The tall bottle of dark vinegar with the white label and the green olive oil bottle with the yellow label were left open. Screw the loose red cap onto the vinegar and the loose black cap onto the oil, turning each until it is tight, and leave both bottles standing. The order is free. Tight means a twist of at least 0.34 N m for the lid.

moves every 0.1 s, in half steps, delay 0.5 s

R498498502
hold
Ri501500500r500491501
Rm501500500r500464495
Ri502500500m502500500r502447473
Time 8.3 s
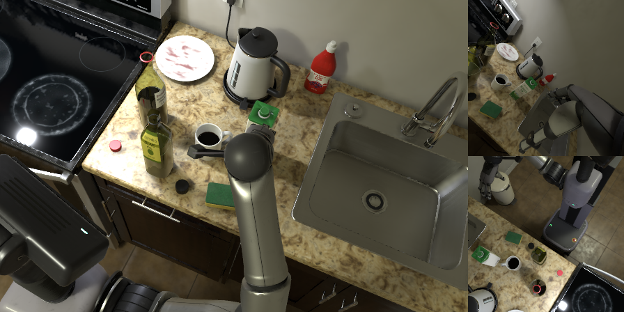C561 R524682349500600500538500593081t513490603i518589604m503589605r489590602e528689274

Rr502458456
hold
Rr501496482
Rr500499494
Rr500500496
R498494500r500501497
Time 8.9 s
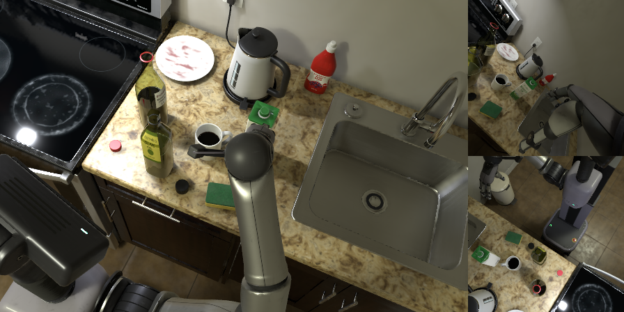C561 R524682349500600500538500593081t513490603i519589604m505589605r490542587e528689275

R498480500e500482500
R496462499e500464500
R496444501e498446502
R496436501e498440502
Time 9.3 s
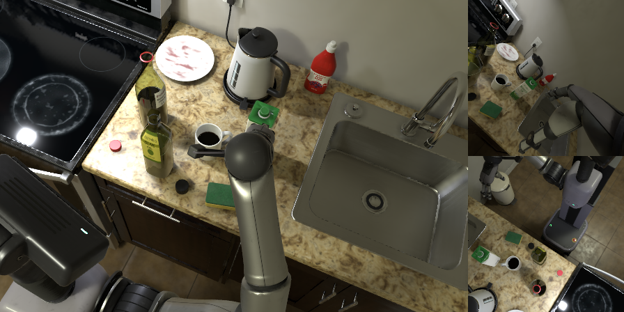C561 R524682349500600500538500593081t513489603i520589604m505589605r492533558e528689275

R498434502e498438502
R498440502e500442500
R498452502e505450497
Re507468495
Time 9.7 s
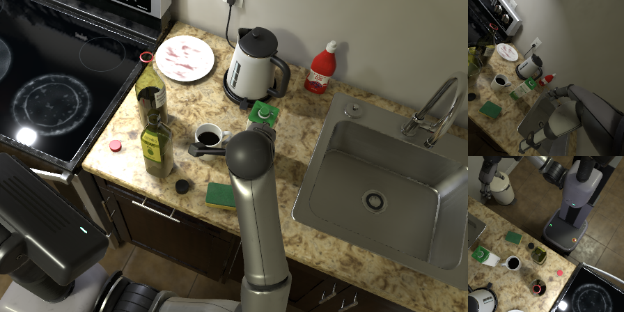C561 R524678349500600500538500593081t513489603i520589604m505589605r492534556e527685275

hold
hold
hold
hold
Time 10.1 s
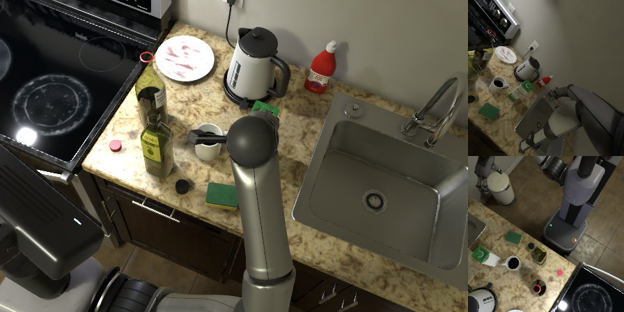C561 R524668349500600500538500593081t513489603i520589604m505589605r492534556e527676275

R491524506t500505501i500492501m500495500e516520503
R483556515500498502500t500512501m500488500e531542506
R475594523501496504500t500508501i500494500m500488500e547566510
R469620530t500505500i500495500m500495500e550578506
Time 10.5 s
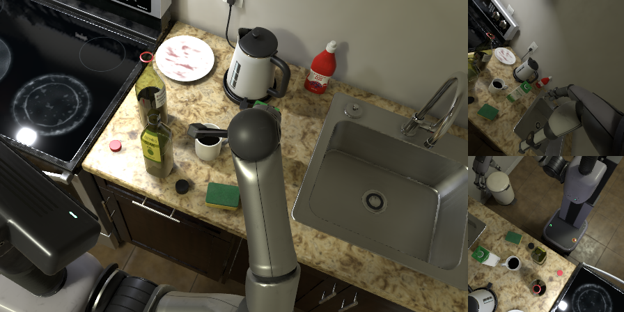C561 R524666349500600500538500593081t513489603i520589604m505589605r492534556e528673274

R465634534503496507500t500503500i500498500m500499500e545578499
R460642535503496507500t500517501i500492501m500493500r500500498
R456642536503494507500t500505501i500497501m500497500r500500499
R454644537503494507500t501515499i500491500m500491499r500500498
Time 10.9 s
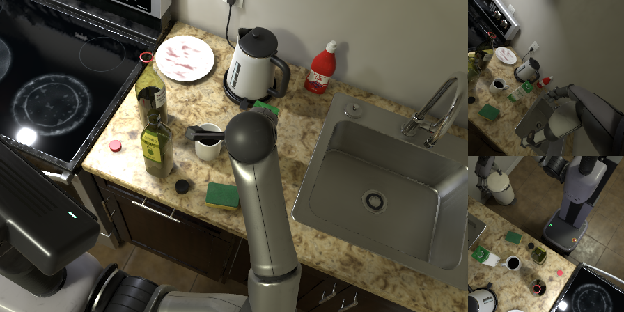C561 R523671350499600500537500593071t513497605i520581605m505581605r492534556e530676275

R453644539503494507500t500493499i500502499m500503500r500500501
R453644541503494507500
R452642543503494507500
R450642545503496507500
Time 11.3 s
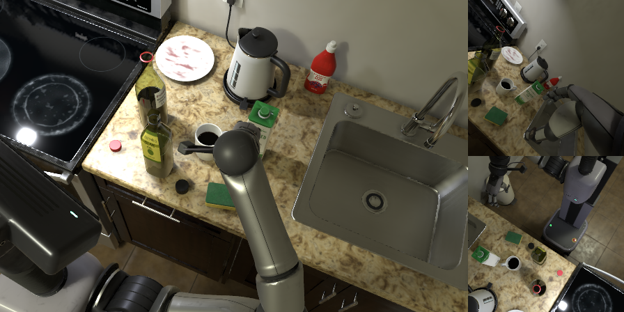C561 R517694356496600502535500594053t513509605i520575606m505574605r492534555e538689275

R450640545503496507500
R448640546501494506500
R448640546501494506500
R450642547503494507500
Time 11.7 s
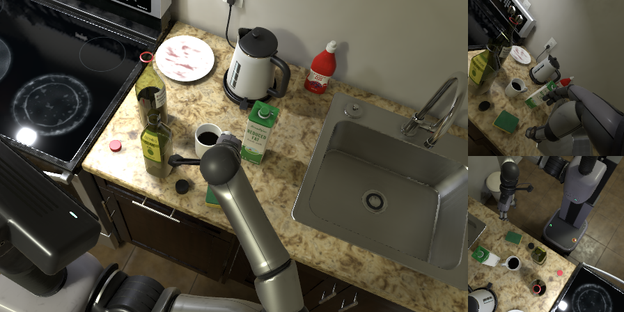C561 R510717363493600503532500595060t513503605i520576605m505576605r492534555e540695276

R450642547503494507500e498512581
R452640543503496507500e497522585
R458634536503496507500
R465622530503496507500
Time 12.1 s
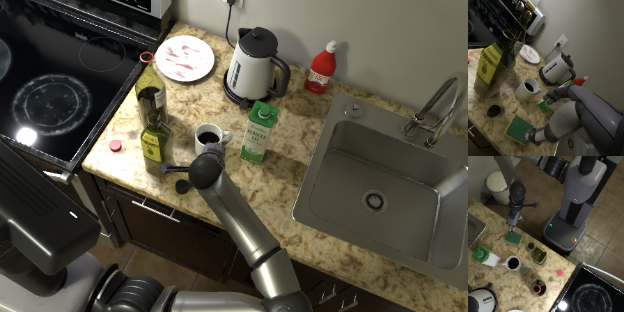C561 R502739370490599503530500595062t513502605i520576605m505577605r492534556e541696283

R473602521
R483580513
R489550506502498502500
R495526503
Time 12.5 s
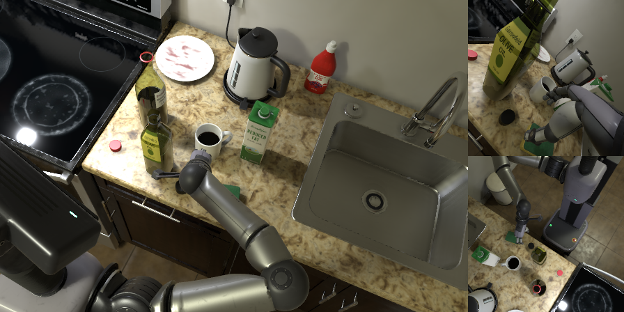C561 R495762377486599504527500596062t513502605i520576605m505577605r492534556e541698296

hold
hold
hold
hold
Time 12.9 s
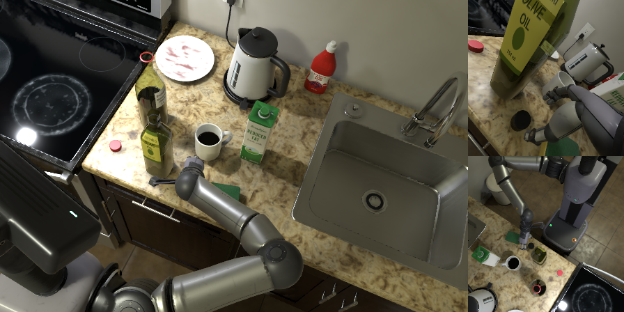C561 R492775380484599504526500597062t513502605i520576605m505577605r492534556e540702303

hold
hold
hold
R496498499
hold
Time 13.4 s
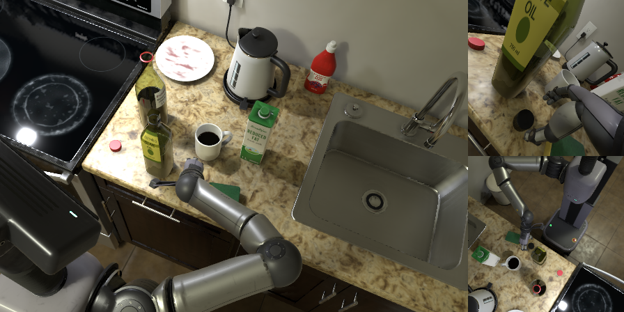C561 R492777380483598504526500597062t513502605i520576605m505577605r492534556e540704304

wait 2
R494522499
R492544498t500501500i500499500
R490558500t500505500i500496500m500498500r500500499
R489556502t500502500i500498500r500499500
R491546502t500506500i500497500m500497499r500500499
R492534500t500502500m500496500r500500501
R494522501t500504500i500497500m500498500r500501500
R496514499t500499500i500499500m500498500
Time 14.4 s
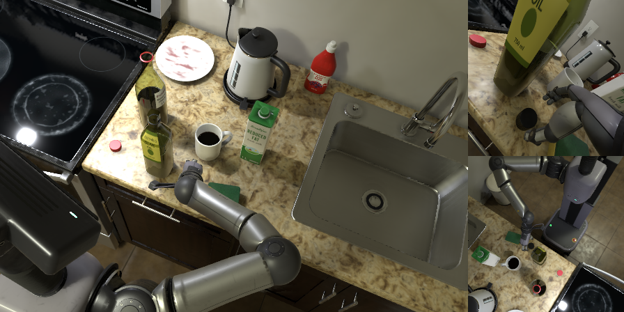C561 R491782380483598504525500597060t513503605i520575605m505576605r492534555e540706306

Rt500499500m500499500
Rt500499500
Rr500499500
Rt500504500i500495500m500496500
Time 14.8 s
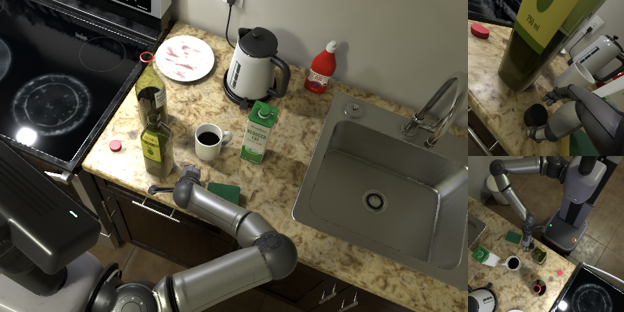C561 R490789380483598504525500597052t513508605i520572605m505572605r492534555e539710309

Rt500505500m500495500
Ri500495500m500495500
Rt500504500i500495500m500495500
Rt500504500i500495500m500495500
Rt500504500i500495500m500495500
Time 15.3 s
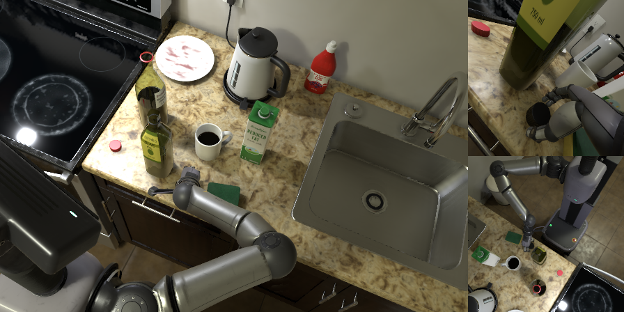C561 R490790380483598504526500597052t513507605i520571605m505571605r492534555e539710309

Rt500504500i500496500m500495500
Rt500499500i500501500m500495500
Rt500504500i500499500m500499500
Rt500510499i500497500m500498499r500501499
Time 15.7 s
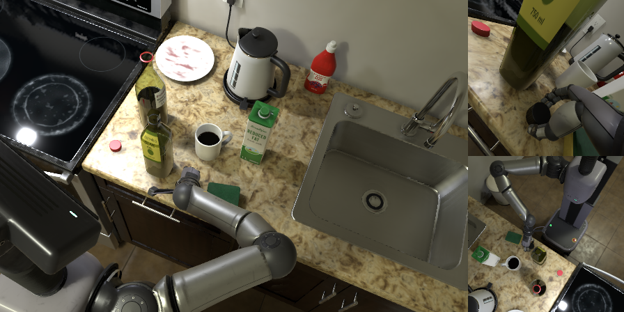C561 R490790380483598504525500597040t513512605i520564605m505565605r492533555e539710309

Rt500512498i500495500m500497499r500500497
Rt500509498i500496499
Rt501509498i499495499m500495498r500500498
Rr500500498
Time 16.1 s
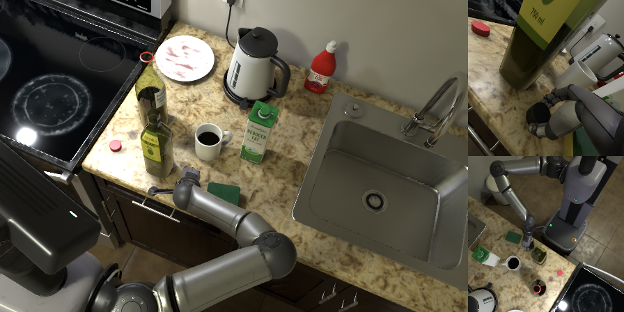C561 R490789380483598504525500597036t513513605i520562605m505561606r492533555e539710309

Rr500500498
Rr500500498
Rt501510498r500500498
R498496502r500501498
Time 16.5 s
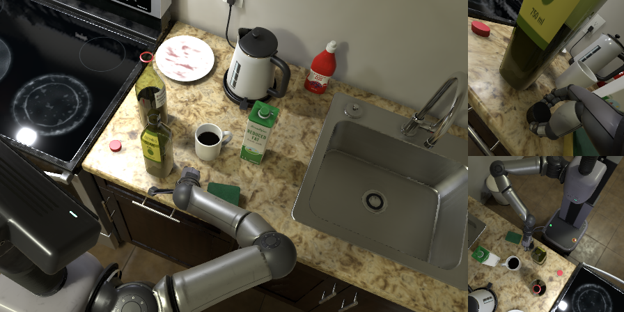C561 R490789380483598504525500597033t513516604i520561605m505561605r492534552e539710309

R498488502t501511498r500501498
R498476500i499495499m500495499
R502454500r500501499
R506430501500498500500i500494499r500501499
R514404503500494498500t501512498
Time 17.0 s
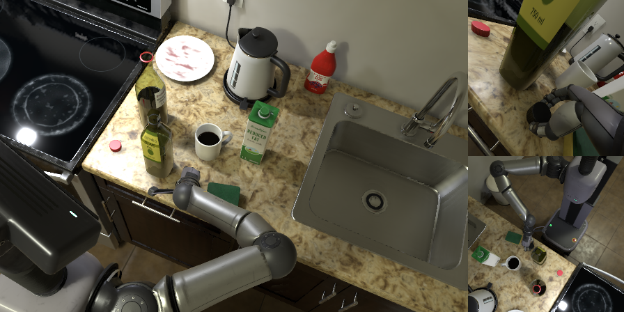C561 R490790380483598504526500597033t513515604i520561605m505561605r492534550e539710309

R522382502500492498500
R534364505500486500500t501514498i499492499m500493498r500501499e505446434
R541352508500482500500e504452429
R549346510500476500500m500492498e504464431
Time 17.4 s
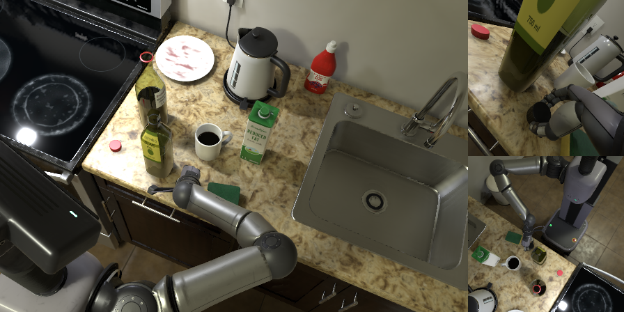C561 R490785381483598504525500597033t513516604i520561605m505561605r492535548e539707307

R554344513500470500500t501514497e501474443
R556344515500464500500e501482457
R558344518500460500500
R555344521502454500500
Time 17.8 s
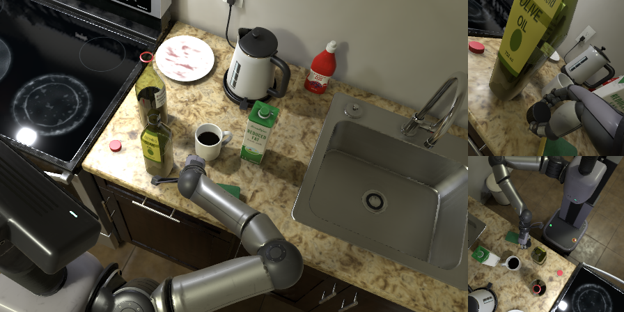C561 R494770381484599504522500598033t513516604i520561605m505561605r492536547e540700301

R550342526502448498500
R536342534502442498500
R516346542502436498500e468464579
R475368554502432498500
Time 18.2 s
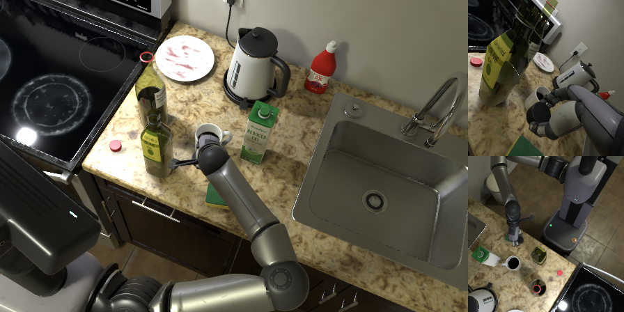C561 R504743383484599501506500600032t513516604i520561606m505561605r492537546e540695291

R430398563502428498500
R395442562500426498500
R374478558500426498500
R370508549502426498500
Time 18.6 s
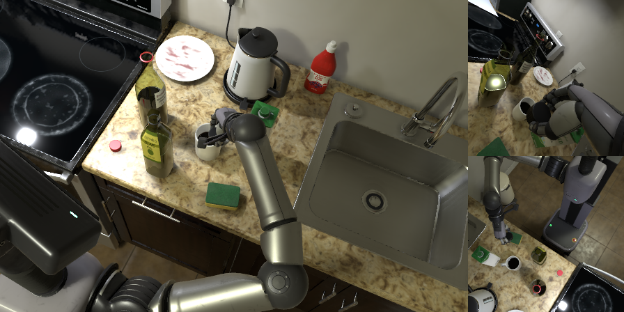C561 R512719388485599497479500598032t513516604i520561606m505561605r492537546e537689297

R373524543502426498500
R386530538502430498500
R399530533502438498500
R421524529500450500500
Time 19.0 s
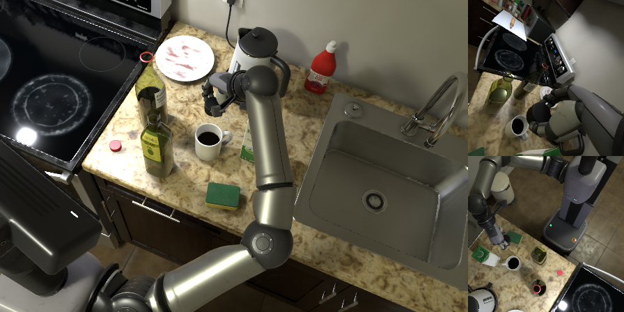C561 R503704397488599492443500582032t513516604i520561606m505561605r492537546e527685315

R440516525500460500500
R462510515
hold
hold
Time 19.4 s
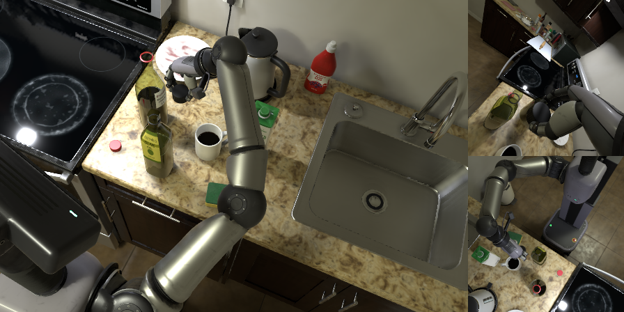C561 R484707404493599489416500554032t513516604i520561606m505561605r492537546e516686331

R496498499
hold
hold
hold
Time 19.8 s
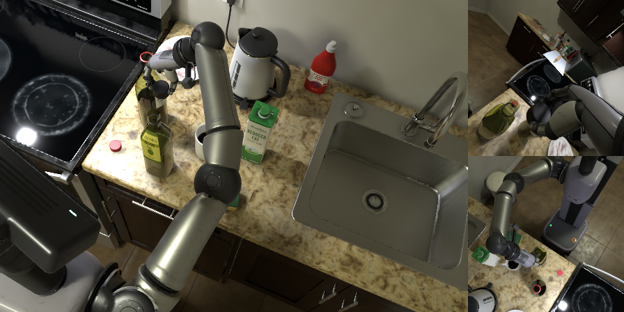C561 R475710408495599487407500536032t513516604i520561606m505561605r492537546e508688338

R493504484500492500500
R490508469500484500500e522506490
R488512459500478500500e529508486
R487514454500474500500e530510484
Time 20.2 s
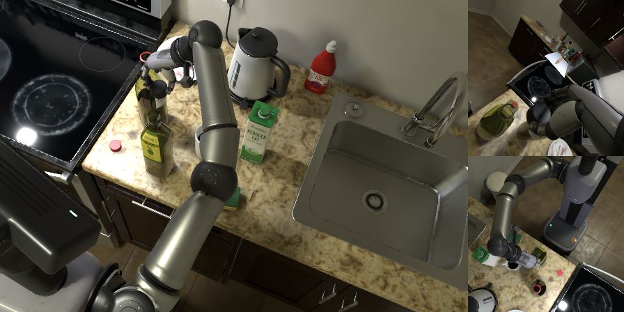C561 R475710408495599488406500535032t513516604i520561606m505561605r492537546e507688338

R485516452500474500500e530510484
R485516454500476500500
R489518465500482500500
R492518480
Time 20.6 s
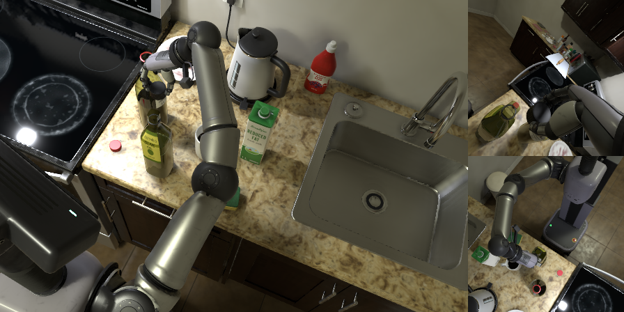C561 R474711406496599487405500530032t513516604i520561606m505561605r492537546e510689337

R496516491
R496514497
R496514497i498492498m500493498
R496512497
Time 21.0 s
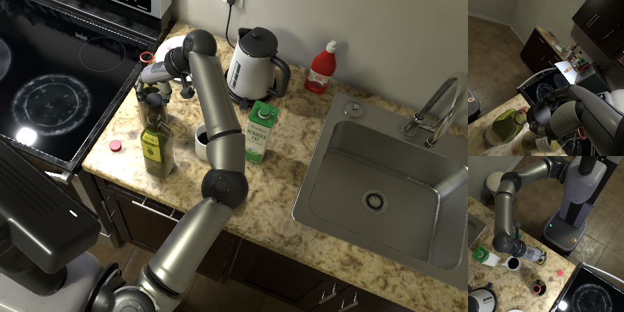C561 R472714399498599487401500517032t513516604i520561606m505561605r492537546e514690334

R496514499
R498514500
R498518500
R498522498
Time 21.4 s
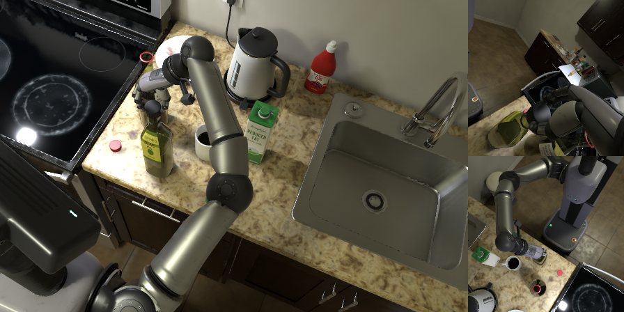C561 R472716397498599487401500514032t513516604i520561606m505561605r492537546e516691334

R498524498
R498520500
R496514499
hold
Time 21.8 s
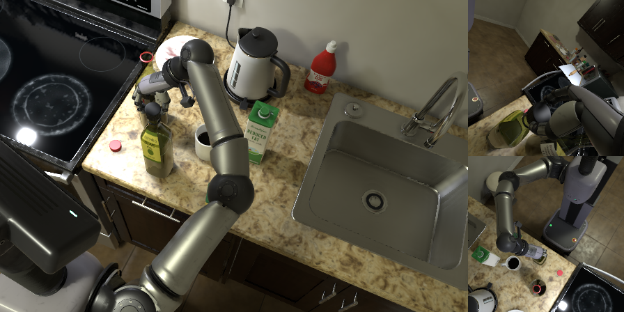C561 R472719397498599487401500514032t513516604i520560605m505560605r492537546e516692334

hold
hold
R498506500500510500500
R498506500500522500500
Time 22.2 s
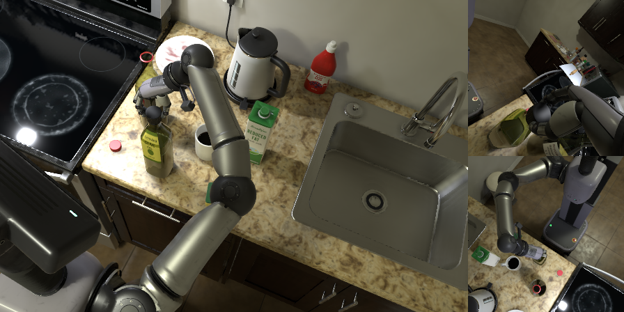C561 R472722397498599487401500514032t513516604i520560605m505560605r492537546e517693334

R498506500500540498500
R498506500500554498500
R498506500498570500500e539482449
R498506500500582500500
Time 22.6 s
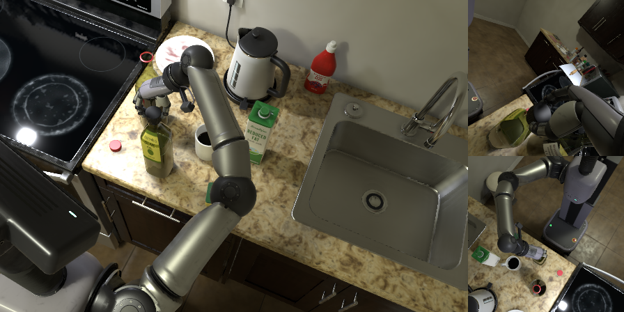C561 R472722397498599487401500514032t513515604i520560605m505560605r492537546e518693333

R498506500500590500500
R498506500500594500500
R498506500500596502500e506446442
R496506499500596502500
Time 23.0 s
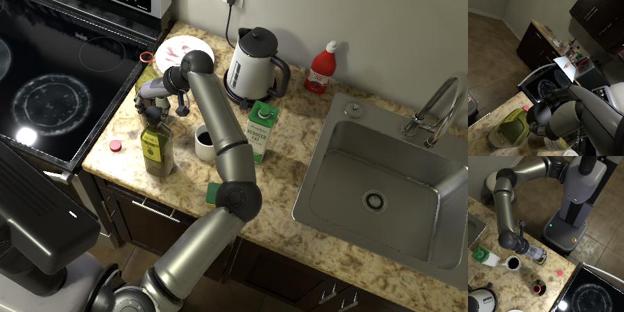C561 R472722397496599488406500535032t512515604i520560605m505560605r492537546e522691328

R496506499500594502500
R496506499500594500500e457420459
R496506499500596500500t504515498m500494499
R496506499502596500500
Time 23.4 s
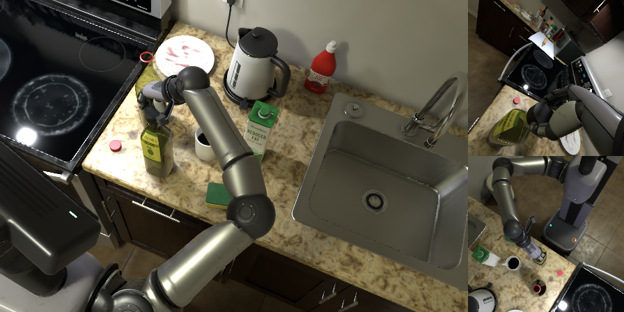C561 R472722397491599491433500574032t512515604i520560605m505560605r492537546e525684318

R498506500502596500500e408418481
R498508500500596500500
R500508500500596500500
R500508500500596498500e390450510
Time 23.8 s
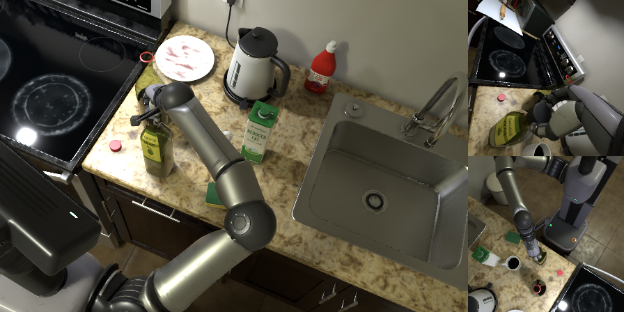C561 R471722397487599497477500597032t512515604i520560605m505560605r492537546e520672312

R500506502500598498500e390464518
R498506502500598498500
R498508502500596498500
R496508501500596498500
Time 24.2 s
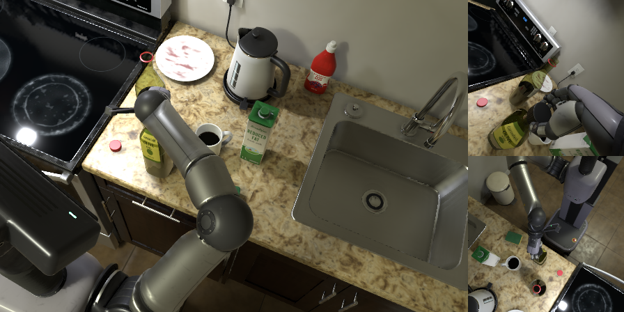C561 R471723397487599504528500596032t513515605i520560605m505560605r492537546e505660310

R496508501500596500500e411510545
R496508501500596500500e421520549
R498508502500596500500e434530556
R496508501500594500500e453540562
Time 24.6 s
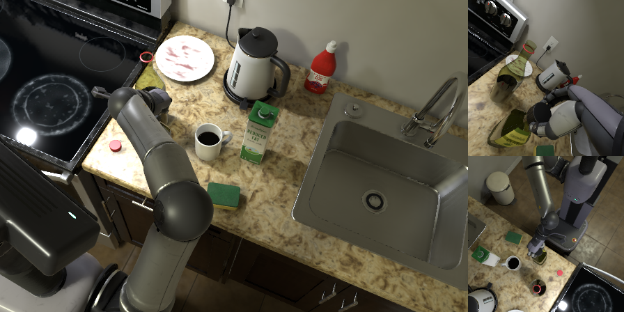C561 R472723397491599509572500570032t513515605i520560605m505560605r492537546e489655313

R495508503498588500500e465544562
R495508503498580500500e470542557
R498508502498566500500e474536546
R496506501500550500500t502512498i499495499m500496499e481530535
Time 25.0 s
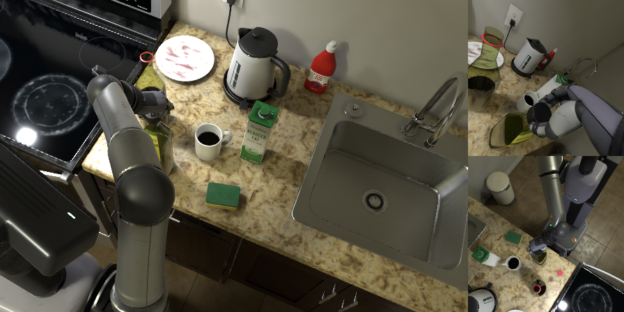C561 R472723397496599513597500526032t513515605i520560605m505560605r492537546e476657319

R496504499500532500500t501504500i500498500m500498500
R498500500500514500500t500499500i500501500m500501500
R498496498504494499500t500498500i500502500m500502500
R499494496513474497500t500497500i500503500m500503500
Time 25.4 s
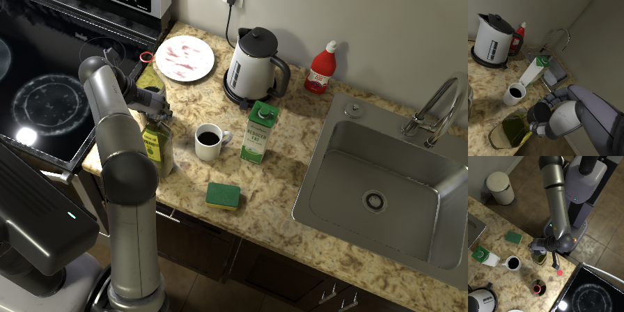C561 R472723398503599513598500480032t513515605i520560605m505560605r492537546e471663328

R499494494524452495500t500496500i500504500m500504500
R502496492534430495500t500490500i500511500m500513500r500499504e534440415
R504498491541410498500r500497505e563440401
R504500491542392503500t500494500i500507500m501507500r500498506e620458404
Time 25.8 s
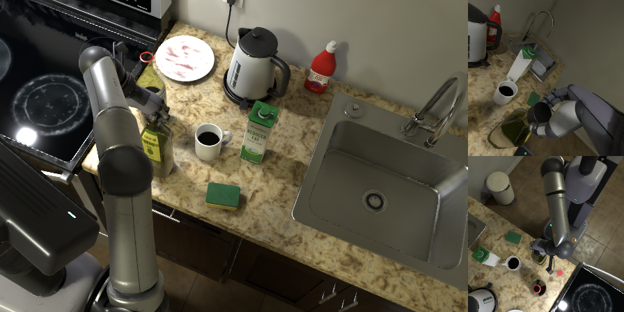C561 R472723397505599513593500464035t512514605i520561605m505562605r492537546e470665330

R504500491535382509500i500503500r500499505e668488418
R501502494526378511500e697524436
R500502498516378509500r500500502
R502502502509378506500
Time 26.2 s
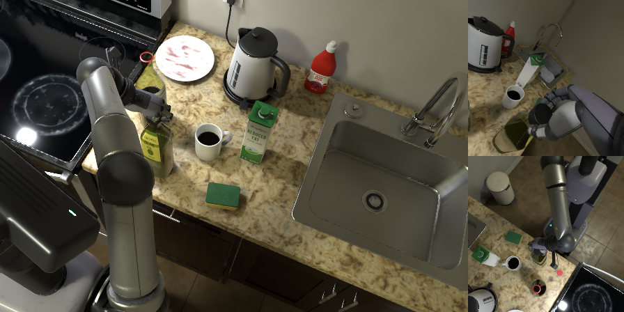C561 R472722398504597523599500483045t512509605i520567605m505568605r492536547e472659322

R501500506504380503500t500501500r500500501
R502498509502384502500i500498500m500497500
R504498511504392501500i500499500m500499500
R506496511504400503500t501506500i500496500m500497500r500500499
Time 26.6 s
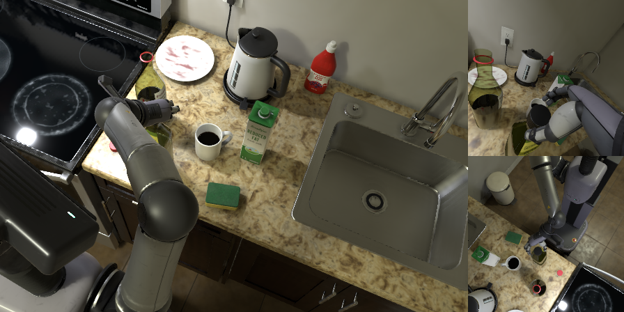C561 R473722397478590538587501550058t512503605i520574605m506575605r492534554e501657307

R504498509504416501500t500503500i500498500m500499500r500499500
R501498506504434501500t500504500i500497500m500497500r500500499
R497498504502456500500t500499500i500501500m500499500r500500501
Rt500499500i500501500
